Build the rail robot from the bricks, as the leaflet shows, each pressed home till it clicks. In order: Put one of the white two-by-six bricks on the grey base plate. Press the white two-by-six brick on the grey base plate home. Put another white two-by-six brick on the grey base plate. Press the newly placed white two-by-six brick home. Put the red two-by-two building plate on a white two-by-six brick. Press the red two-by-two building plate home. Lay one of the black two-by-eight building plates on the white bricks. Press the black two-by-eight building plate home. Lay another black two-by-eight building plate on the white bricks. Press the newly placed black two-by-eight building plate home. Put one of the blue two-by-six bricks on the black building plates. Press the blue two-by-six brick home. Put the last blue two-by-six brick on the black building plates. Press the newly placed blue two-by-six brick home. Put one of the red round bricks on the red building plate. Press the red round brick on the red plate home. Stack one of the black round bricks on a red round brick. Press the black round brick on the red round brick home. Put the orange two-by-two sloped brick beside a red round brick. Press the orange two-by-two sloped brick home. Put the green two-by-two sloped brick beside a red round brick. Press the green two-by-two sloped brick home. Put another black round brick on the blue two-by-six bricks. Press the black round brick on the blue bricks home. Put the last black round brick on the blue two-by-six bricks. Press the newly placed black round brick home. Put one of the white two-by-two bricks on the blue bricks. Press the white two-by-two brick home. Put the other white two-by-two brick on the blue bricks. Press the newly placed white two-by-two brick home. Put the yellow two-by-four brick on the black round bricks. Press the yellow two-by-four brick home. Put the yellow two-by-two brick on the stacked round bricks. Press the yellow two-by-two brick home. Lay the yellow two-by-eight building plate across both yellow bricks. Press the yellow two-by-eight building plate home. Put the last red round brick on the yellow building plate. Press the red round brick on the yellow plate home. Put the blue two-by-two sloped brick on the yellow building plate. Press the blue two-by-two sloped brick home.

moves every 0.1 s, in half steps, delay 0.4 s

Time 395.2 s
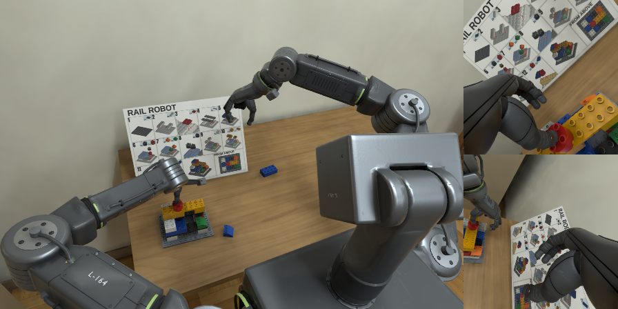C540 R511611425500600500405500530041t513513605i520566605m505567605r492534555l482533550e601583394 L465663399500600500527500404041t511487604i520433605m505434606r492466556l482467550e426608316

L521462444e488480468
L527478437e489490470
L525488443e492492475
L516494461e494498483
hold
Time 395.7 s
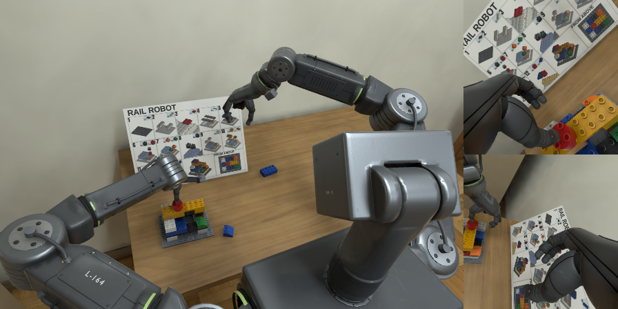C540 R510611425500600500405500530041t513513605i520566605m505567605r492534555l482533550e601583394 L465659396500600500527500404041t513487605i520433605m505434606r492466556l482467550e425605313

L504498491
hold
hold
hold
R499516489500486500500 L483482511500498500500
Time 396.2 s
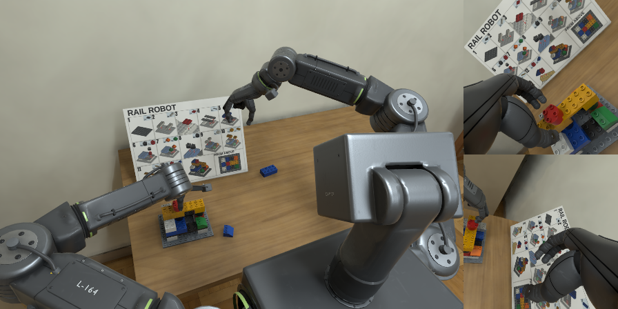C540 R510611425500600499405500530041t513513605i520566605m505567605r492534555l482533550e601583394 L469656387500600500527500404041t513487605i520433605m505434606r492466556l482467550e424604309

R498538479500472500500t500499500i500501500 L463462523500496500500
R495566462500452500500 L436436541500494500500
R494586452500438500500e502560521 L419420552500492500500
R492596444500426500500e493564521 L410404557500490500500
R491598442500422500500t500499500m500501501 L409396555500490500500
R491600442498422501500 L409394555501490502500
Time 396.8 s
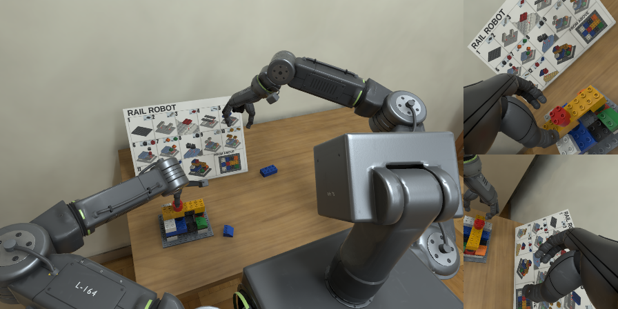C540 R510616423500600500402500518042t513512605i520567605m505567605r492534555l482533550e601587395 L464652390500600500529500404041t513487605i520433605m505434606r492466556l482467550e423603308

R488602441498424501500t500499500i500501500m500501500 L412398556501490502500e520466530
R491602442498424501500 L425416551501492502500e521470532
R493600441498424501500t500499500i500501500m500501500 L445434541503494501500e520474530
R494598443500422500500 L468460525503496501500
R494598443500422500500t500499500i500501500e447544502
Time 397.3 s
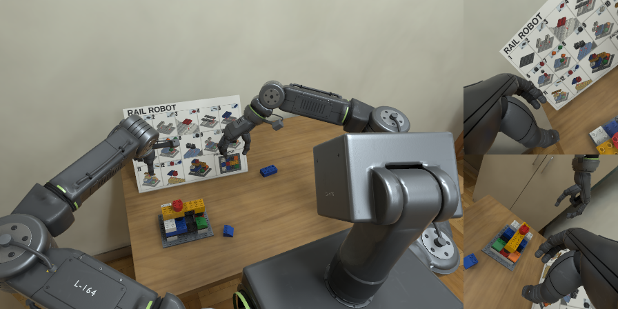C540 R508637411500600500407500464044t513511605i520567605m505568606r492534555l482533550e599601400 L445631403500600499535499406041t513487605i520433605m505434606r492466556l482467550e426597310

R492598444500422500500e438522497
R491598442500424500500t500499500m500501500e428514496
R492598444500424500500e424512491 Le502502504
R493594445500426500500e422514488
R495580454500438500500e428510487 Le502500504
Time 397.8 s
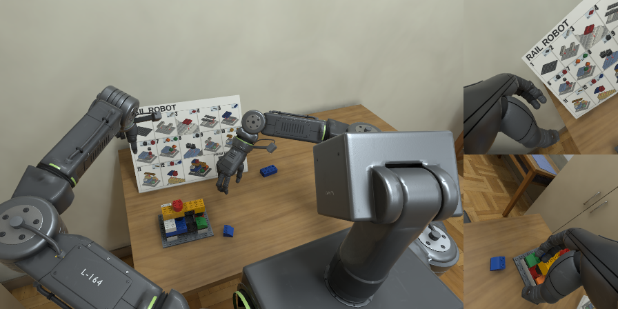C540 R506658399500600500440500420046t513510605i520568605m505569606r492534555l482533550e589612401 L437623408500600500538500407041t513487605i520433605m505434606r492466556l482467550e428593314

R495560462500452500500e443512489
R496536475501470502500e464510491
hold
hold
hold
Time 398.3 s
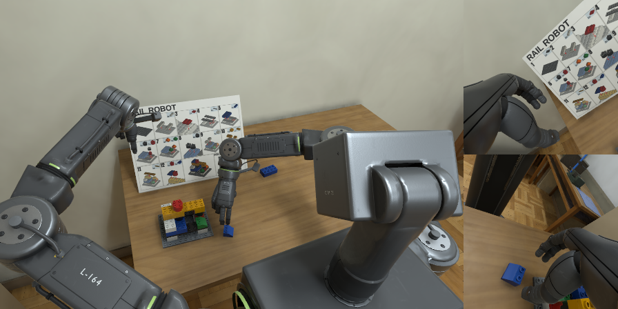C540 R504677389501600499485500401047t512510605i520569605m505569605r492534555l482533550e574614399 L437623408500600500538500407041t513487605i520433605m505434606r492466556l482467550e428593314

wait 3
R504498500
hold
R507498501
R504498500
hold
hold
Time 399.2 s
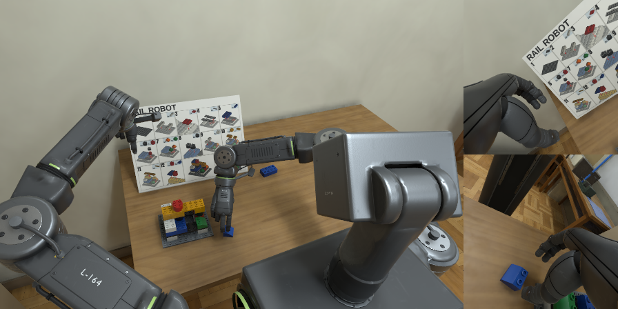C540 R504679388500600500492500400047t512510605i520569605m505569605r492534555l482533550e573615398 L437623408500600500538500407041t513487605i520433605m505434606r492466556l482467550e428593314

R504514498
R504530498
R505542497
R504546496
R504544496500502500500
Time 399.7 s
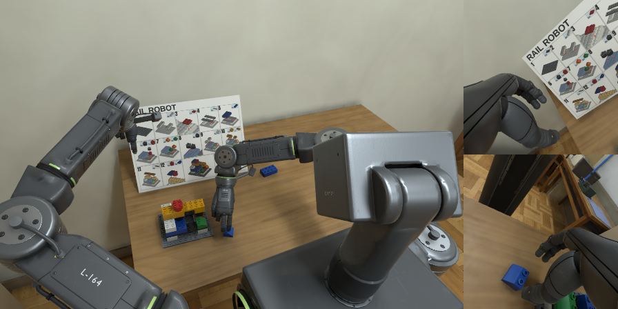C540 R504679388500600500492500400047t512510605i520569605m505569605r492534555l482533550e573615398 L437623408500600500538500407041t513487605i520433605m505434606r492466556l482467550e428593314

R504538498t500503500i500497500m500497500
R504526500t500505500i500495500m500495500e492510497
R504514500i500495500m500495500e495504498
R504506498t500505500i500495500m500495500
Rt500504500i500495500m500495500
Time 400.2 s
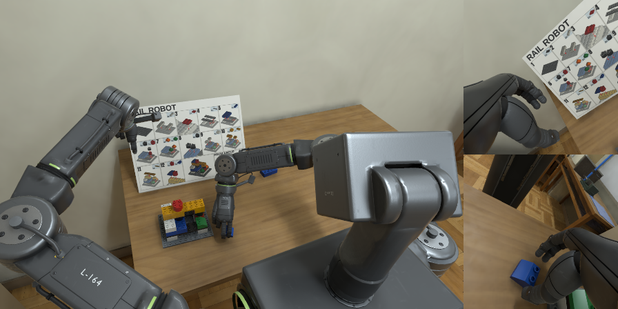C540 R505689387500600500491500400046t513510605i520568605m505569605r492534555l482533550e572621398 L437623408500600500538500407041t513487605i520433605m505434606r492466556l482467550e428593314

R502500499t500504500i500494500m500495500
R502498499t500505500i500494500m500495500
R502488499t500505500i500494500m500494500
R502474499t500501500i500498500m500499500
R502456499t501512497i499494498m500496498r500500499
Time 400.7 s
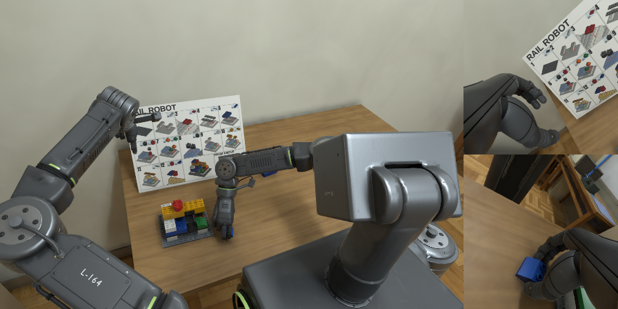C540 R505691388500600500491500400031t513517605i520560606m505561606r492534555l482533550e572621398 L437623408500600500538500407041t513487605i520433605m505434606r492466556l482467550e428593314

R504444498t502522493i498490497m500491496r500500498l500500498
R504446498t503529490i498486496m500487495r500500497
R505458497i498486496l501500498
R504474498i498485495m499487495r500500498l501501498
Rr500500498
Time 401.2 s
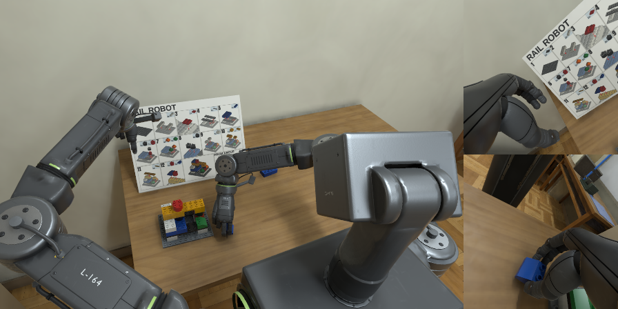C540 R505685388500600500491500400027t513518605i520558606m505558605r492534554l482533549e573618398 L437623408500600500538500407041t513487605i520433605m505434606r492466556l482467550e428593314

Rr500500498l500500498
hold
Rr500500498l500500498
hold
hold
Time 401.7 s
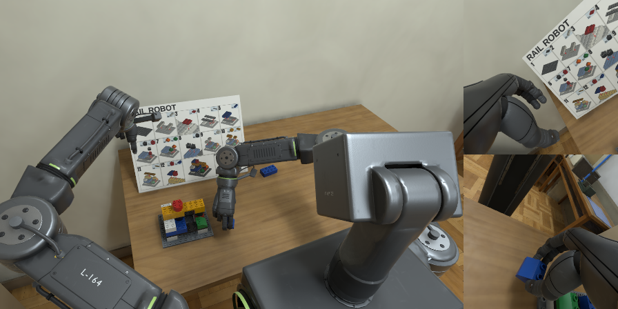C540 R505679388500600500491500400026t513519604i520557605m505558605r492534551l482534546e574616399 L437623408500600500538500407041t513487605i520433605m505434606r492466556l482467550e428593314

Rr499501498l500501499e500512500 Le502500504
Re504526500
R503490496500508500500
R504474494498522501500
R506454490497540504500
R509436487496556504500
R510424484496568504500
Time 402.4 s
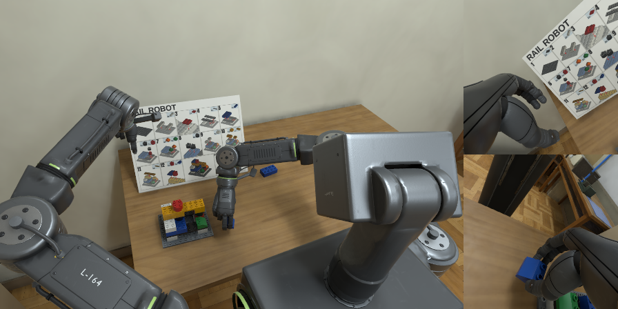C540 R505679387500600500490500401026t513519604i520557605m505558605r491534548l482535544e575618399 L437623408500600500538500407041t513487605i520433605m505434606r492466556l482467550e428593314

R508418480496574504500
R505414479494576505500e578438499
R505412479494576505500
R505412479494576505500
R506412481494576505500
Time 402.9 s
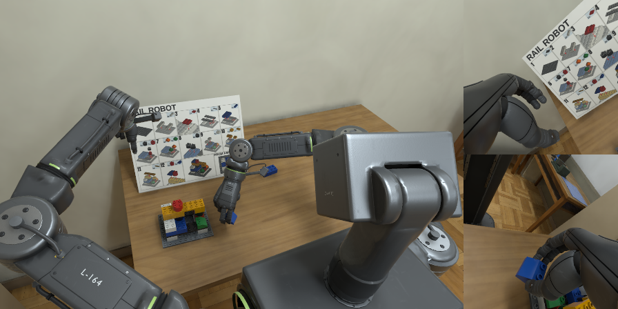C540 R506667385498600499453498412026t513519604i520557605m505558605r491534548l482535544e588612401 L437623408500600500538500407041t513487605i520433605m505434606r492466556l482467550e428593314

R503416483494576505500
R499422485494576505500e534398465
R488438490495576503500e507386456
R473456496495576503500e475374446
R453482501496576500500
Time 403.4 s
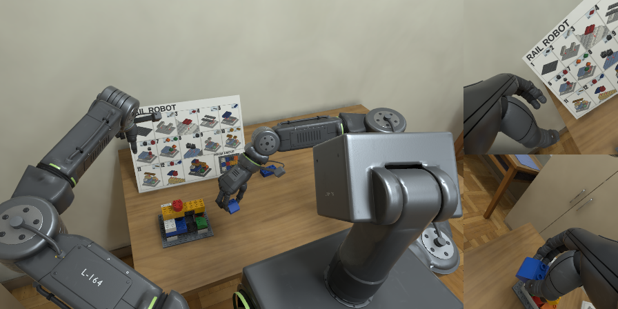C540 R506649381493600498414493450026t513519604i520557605m505558605r491534548l482535544e602596398 L437623408500600500538500407041t513487605i520433605m505434606r492466556l482467550e428593314

R438502506496576497500e397378424
R428518512496576497500e380420440
R419528516498578496500e381478473
R413534519498578496500e386530506
R410536521499578498500e388564523
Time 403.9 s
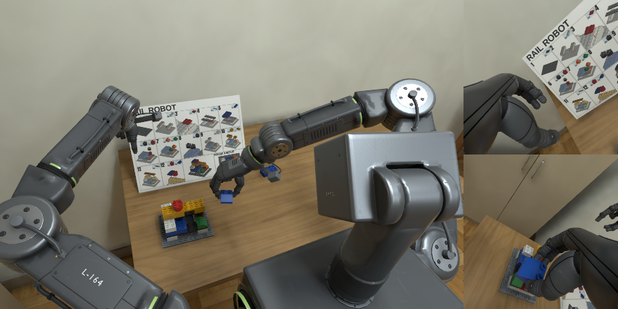C540 R499641381491600499400491503026t513519604i520557605m505558605r491534548l482535544e595570386 L437623408500600500538500407041t513487605i520433605m505434606r492466556l482467550e428593314

R410536521499578498500e384570514
R411536518499578498500e377566495
R410538516498578496500e374574485
R407538515498578496500e373598483
R411540515498574496500e380614480
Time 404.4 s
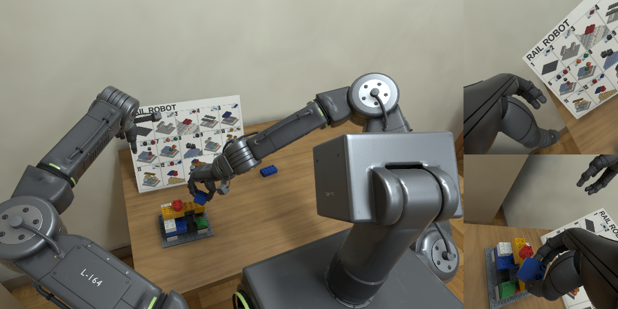C540 R482648385495600500417496555026t513519604i520557605m505558605r491534548l482535544e571573385 L437623408500600500538500407041t513487605i520433605m505434606r492466556l482467550e428593314

R420542515498568496500e389620471
R444544513498554496500e413606470
R467548505499534498500e443588480
R487546502502518499500e471568492
R500538500e487554502
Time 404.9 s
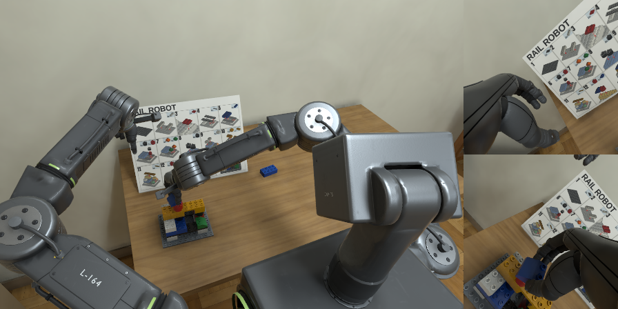C540 R462655389498600500457499590026t513519604i520557605m505558605r491534548l482535544e547591381 L437623408500600500538500407041t513487605i520433605m505434606r492466556l482467550e428593314

R504524498e495536503
R504512498t502527491r500501499l500500499
hold
hold
hold
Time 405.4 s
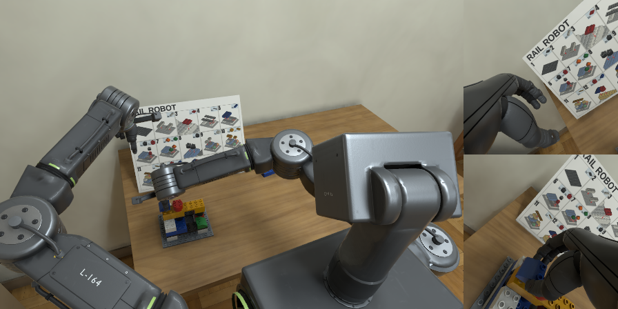C540 R458664390500600500471499596026t513519604i520557605m505558605r491534548l482535544e540605379 L437623408500600500538500407041t513487605i520433605m505434606r492466556l482467550e428593314

hold
R509502500
R514506502500502500500e507516510
Re507520510
hold
R504502500
R502502499
